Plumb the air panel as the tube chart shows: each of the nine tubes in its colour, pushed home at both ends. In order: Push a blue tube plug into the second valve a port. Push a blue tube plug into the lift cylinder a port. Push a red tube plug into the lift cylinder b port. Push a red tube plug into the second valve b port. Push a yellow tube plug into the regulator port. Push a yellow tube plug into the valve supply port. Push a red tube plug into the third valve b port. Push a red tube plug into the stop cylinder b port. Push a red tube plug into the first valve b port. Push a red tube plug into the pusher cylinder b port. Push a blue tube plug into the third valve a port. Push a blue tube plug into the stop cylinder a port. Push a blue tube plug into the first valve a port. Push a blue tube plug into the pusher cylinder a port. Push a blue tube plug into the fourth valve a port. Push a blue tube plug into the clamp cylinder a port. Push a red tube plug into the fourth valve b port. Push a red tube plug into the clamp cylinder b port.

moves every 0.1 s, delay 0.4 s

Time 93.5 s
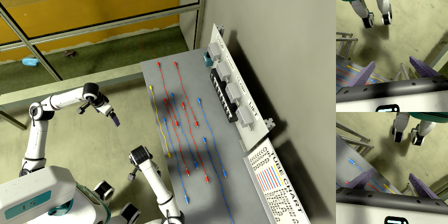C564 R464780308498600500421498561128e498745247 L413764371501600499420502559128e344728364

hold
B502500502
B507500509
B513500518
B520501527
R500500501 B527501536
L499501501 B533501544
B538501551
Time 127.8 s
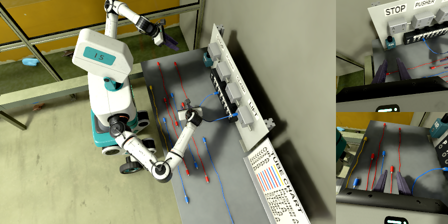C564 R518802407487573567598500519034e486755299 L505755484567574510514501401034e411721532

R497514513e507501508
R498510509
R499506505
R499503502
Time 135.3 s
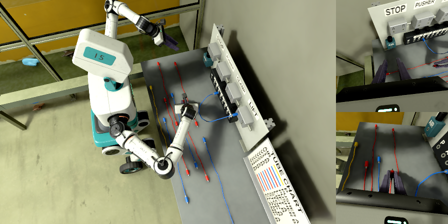C564 R518799414501573568600499500013e486749300 L505755484567574510514501401034e411721532

hold
R504491495500504500500
R508480488500508500500
R513470482500512500500
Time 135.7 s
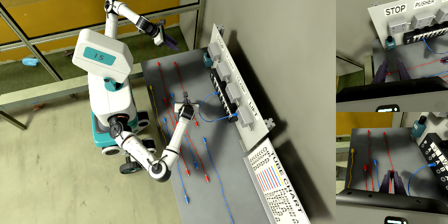C564 R521793411507574567600499491013e484748298 L505755484567574510514501401034e411721532

R517464477500516500500
R518461475500517500500
R518460474500517500500
R518461474500517500500e489486497
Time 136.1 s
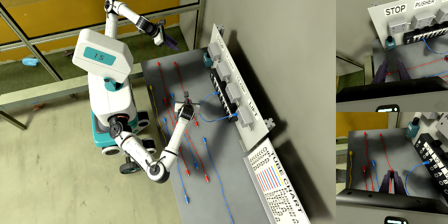C564 R524785406514573566598499480013e480746295 L505755484567574510514501401034e411721532

R519463474499517500500
R522468472499517500500
R525474471500517500500
R528481470500518500500
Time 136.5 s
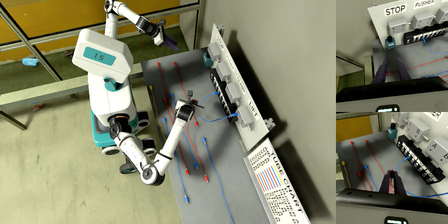C564 R533767394531573561589500455013e475742292 L505755484567574510514501401034e411721532

R531487469500518500500
R534493467499517500500
R536497465499517500500
R537500465500518500500e501496503
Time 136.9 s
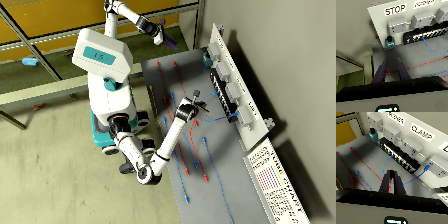C564 R542756383544573552577500436013e473739293 L505755484567574510514501401034e411721532

R538503467500518499500e502495504
R536507473500517499500
R534513480500516499500
R530516489499514499500
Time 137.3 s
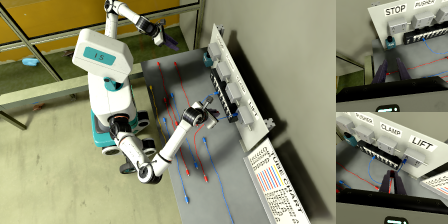C564 R557753368555574538557500418014e474737294 L505755484567574510514501401034e411721532

R524517496499512500500
R515514500500508499500
R508510501500504499500
hold
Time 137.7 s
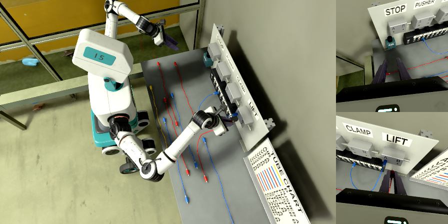C564 R574758357564574522532500405013e478736298 L505755484567574510514501401034e411721532

R501501501
hold
hold
R506500500500501500500
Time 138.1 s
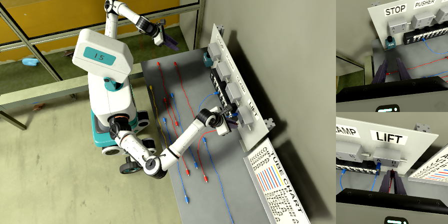C564 R578763357566574516524499403014e480735300 L505755484567574510514501401034e411721532

R512499501
R513499503
R512499504
R511500503
R512500503
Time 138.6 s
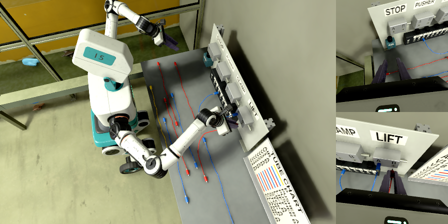C564 R580763357566574516524500403014e481735302 L505755484567574510514501401034e411721532

R511500503
R507500502
R503500501
R499500500
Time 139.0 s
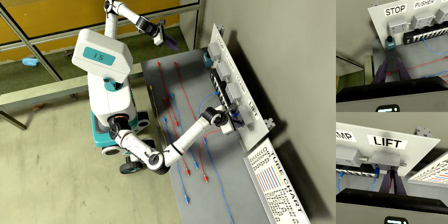C564 R584762358565574515524499403013e484734305 L505755484567574510514501401034e411721532

R498500500
hold
hold
R498500501500500501515
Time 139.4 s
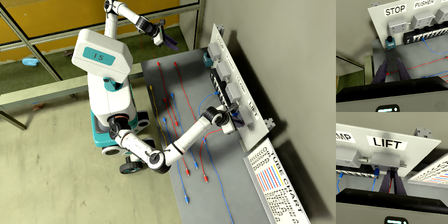C564 R584763358565574515524499403013e484734305 L505755484567574510514501401034e411721532

R498500501500500501512
hold
hold
R497496498500502500500e497495500
R493491497500505500500e495492500
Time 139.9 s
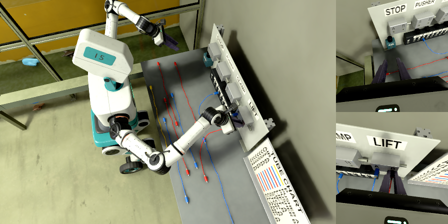C564 R584763358566574515523499403021e483735304 L505755484567574510514501401034e411721532

R485484496500509500500e493490499
R477477492500514500500e490486499
R471475487500517500500
R469479484500518501500
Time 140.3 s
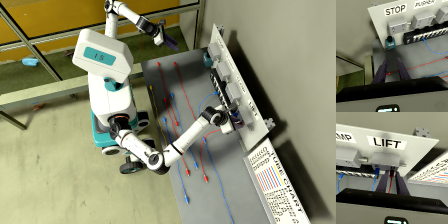C564 R582761358566574513520500402025e482733304 L505755484567574510514501401034e411721532

R470486480500519501505
R471492475500519501500
R470500471500519501503
R471508468500519500500
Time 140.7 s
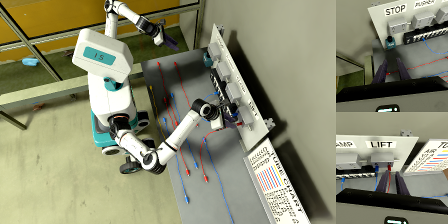C564 R570751352568574497496500400025e477727303 L505755484567574510514501401034e411721532

R473515468499519501504e488504489
R477520469499519501500
R479524472500519501500
R482529473500519501500
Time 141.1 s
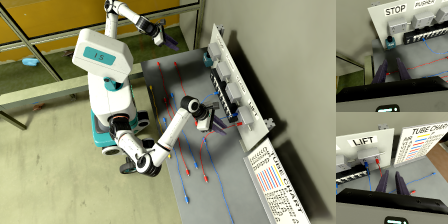C564 R557750340564573479468501405028e472727298 L505755484567574510514501401034e411721532

R484533475500519501503
R486537477500519501500
R488539479500518501500e504508498
R489540479500518501500
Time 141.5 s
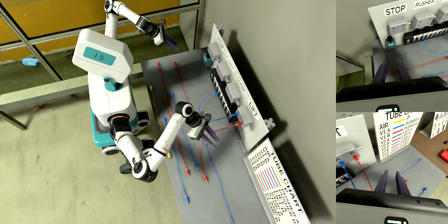C564 R547760327555574461442500418029e470731294 L505755484567574510514501401034e411721532

R490540480500519500500
R491541482499519500500
R492540484500518501503
R493539488500517501500e511505506
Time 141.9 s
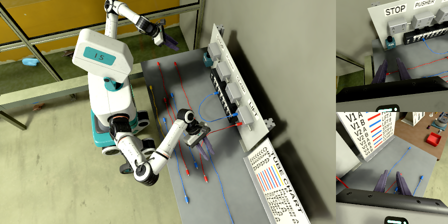C564 R541777318542574447422500438031e471735292 L505755484567574510514501401034e411721532

R495533493500514500500
R498522497500509500500
R499512499500505500500
R500505500
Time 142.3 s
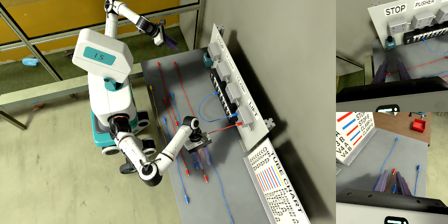C564 R538795311525574437407499462031e476739294 L505755484567574510514501401034e411721532

hold
hold
hold
hold
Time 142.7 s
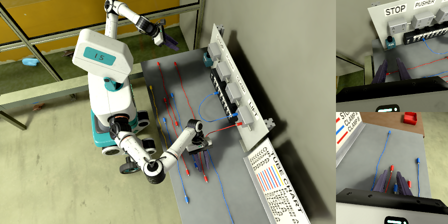C564 R537802310519574435404499471034e478740296 L505755484567574510514501401034e411721532

R502505495500501500503
R503512488501501500494
R505518483501501500500
R506519481500501500491e498515493
R505517484500501500500e499516494
R503514487e497509495
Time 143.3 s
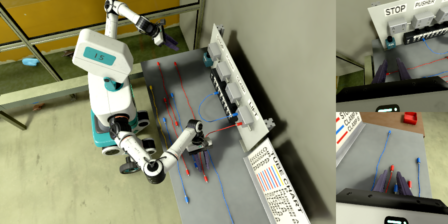C564 R538804309518574435404499472034e478742295 L505755485567574510514501401034e411721532

R502509492e498506497
R501505495e498506497
R500503497e499505498
hold
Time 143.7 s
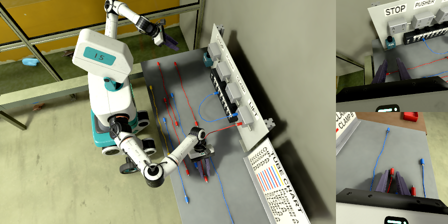C564 R540811302517574435404499474027e477747293 L505755484567574510514501401034e411721532

R500502498500500500473
hold
hold
hold
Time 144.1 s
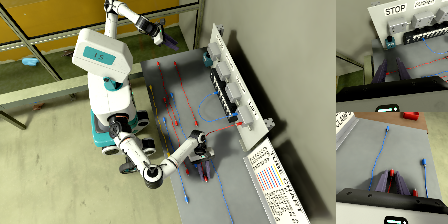C564 R540813300517574435404500474027e477749292 L505755485567574510514501401034e411721532

hold
hold
hold
hold
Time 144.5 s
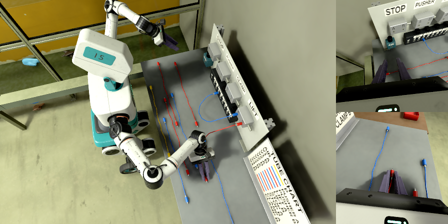C564 R540813299518574435404500474014e476749291 L505755485567574510514501401034e411721532

R501493501500498500500
R501482503500494500500
R501467513500490500500
R501459522500487500500
R501462527499487500500
R501471525499489500500
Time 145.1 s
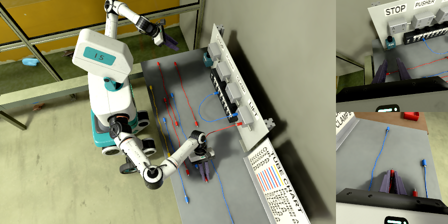C564 R540812299518574435404499472014e476749291 L505755484567574510514501401034e411721532

R501484515
R501495505
R501500500
hold
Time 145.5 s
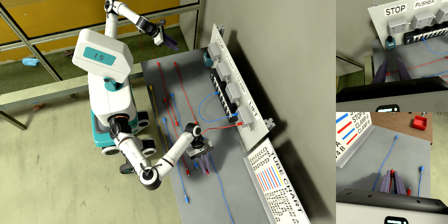C564 R541795309531574440411500454014e474744291 L505755484567574510514501401034e411721532

hold
R500492508500496500500e499493502
R501482518500493500500
R501473529500490500500
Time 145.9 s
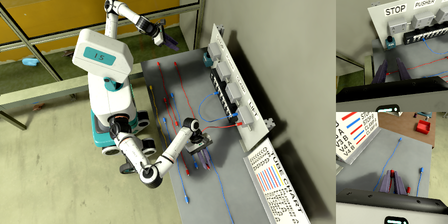C564 R541792311533574441413500451014e474744292 L505755484567574510514501401034e411721532

R502467536500487500500
R503464539501485500500
R504463539501485500500
R503464540500486500500e504476517
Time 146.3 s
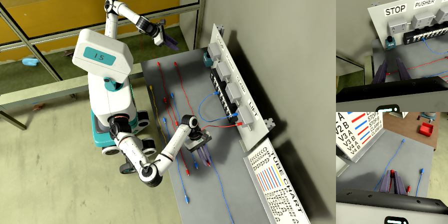C564 R541785319538574444418500443014e475739294 L505755484567574510514501401034e411721532

R503466542500486500500
R503469544500485500500
R504476546500484500500
R506488549500483500500
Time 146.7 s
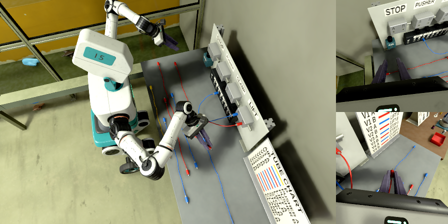C564 R542769336550574454433500426014e477730300 L505755484567574510514501401034e411721532

R508500551501482500500e509492518
R509512550501483500500e510496517
R510521548501484499500
R511526547500485499500
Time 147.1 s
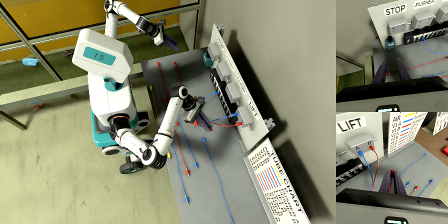C564 R544759356559574467452499412014e480723309 L505755484567574510514501401034e411721532

R511527547500485500500
R510527547501485500500
R509527546501485500500e515507518
R510527545501485500500e514508519
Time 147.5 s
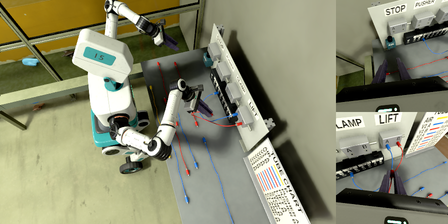C564 R548765375565574481473499404014e484722316 L505755484567574510514501401034e411721532

R511528543501486500500e515511519
R513529537501486499500e514514516
R515528531501487499500
R517526521501489500500
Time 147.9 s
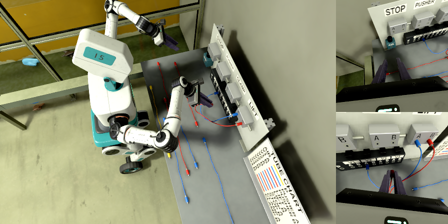C564 R552778399567574498498499400014e493726327 L505755484567574510514501401034e411721532

R518523513500490500500
R514517506500493499500
R509510502501496499500
hold
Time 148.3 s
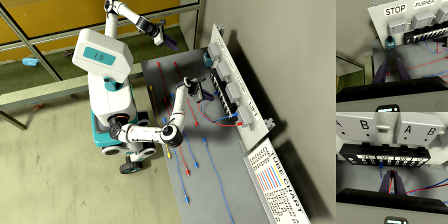C564 R559791413566574511516500401014e498732334 L505755484567574510514501401034e411721532

hold
R500500500
hold
hold
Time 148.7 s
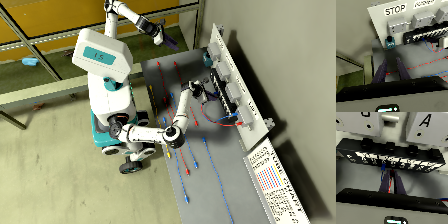C564 R563796415566574516524500403014e500736333 L505755484567574510514501401034e411721532

hold
hold
hold
hold
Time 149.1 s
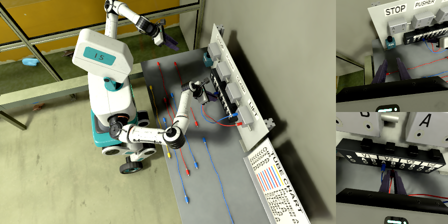C564 R563796415566574516524500403014e500736333 L505755484567574510514501401034e411721532

hold
R504501501
R509502502
R511502503500500501500
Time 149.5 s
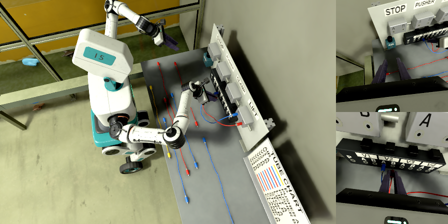C564 R563796415566574516524500403014e500736333 L505755484567574510514501401034e411721532

R512500503
R511500503
R512500503
R511500502
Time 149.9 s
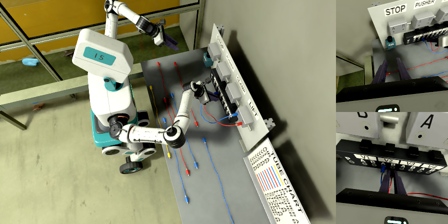C564 R566796416565574516524500403014e501737335 L505755484567574510514501401034e411721532

R507500501
R502500500
R498500499
hold
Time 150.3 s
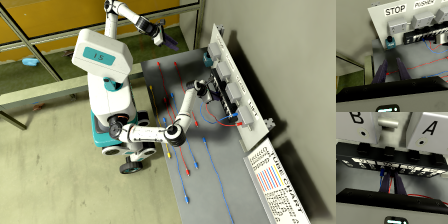C564 R568796416564575515524500403014e501738336 L505755484567574510514501401034e411721532

R498500500
hold
hold
R498500500499500500515
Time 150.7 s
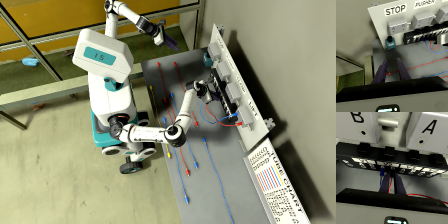C564 R568796416565574516524500403014e501738335 L505755485567574510514501401034e411721532

R498500499499500500511
hold
hold
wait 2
R496496500500498500500 L499501505
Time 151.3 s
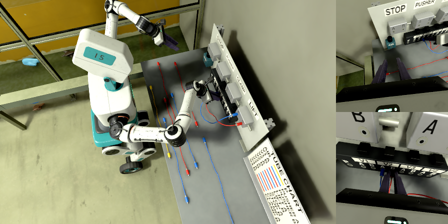C564 R568796416566574516524499403014e501738336 L505755484567574510514501401034e411721532

R491489498500495500500 L497501515500501500500
R482479496500491500500e489489480 L494501526500502500500
R473469495500486500500 L492501535500502500500e485530518
R467464494500483501500 L492501536
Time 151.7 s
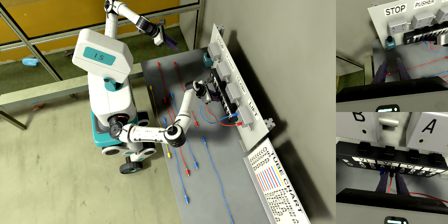C564 R568796416565574516524499403025e501738335 L505755484567574510514501401034e411721532

R465465495500481501500 L493501531500501500500
R464470497500481500500 L495501520
R463476501500481500500
R463485505500481501505 L500500501
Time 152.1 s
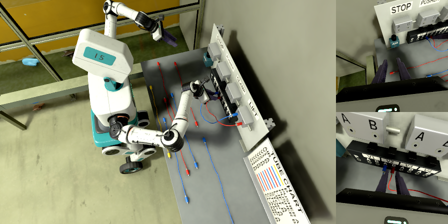C564 R558785414562574527540499408025e495733323 L502756497567574508512501401034e404733540

R463493508500481501500
R461500511500481501500e494504489
R460506514500481501500
R460509516500481501500
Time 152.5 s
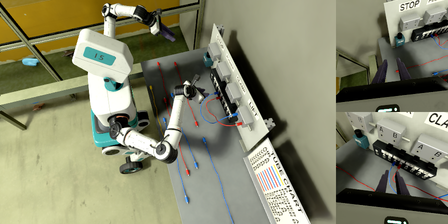C564 R543773414552574543565499424025e489734312 L500756504567574508511500401034e402737541

R461512516500482501500
R460513516500482500500
R459513516500481500500
R460513516500481501500
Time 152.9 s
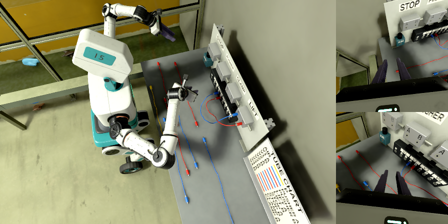C564 R528773418539574555582499442030e488735309 L500756504567574508511501401034e402737541

R460513516500481501500e506503506
R460513516500481500504
R460512516500481500500
R460512516500481501500
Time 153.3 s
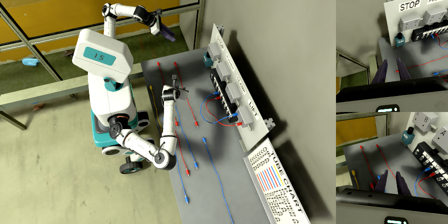C564 R508779426520574564596499471030e490740309 L500756504567574508511501401034e402737541

R460513515500482501500
R462515514501482500500
R465517514501481500500
R470520511500481501500
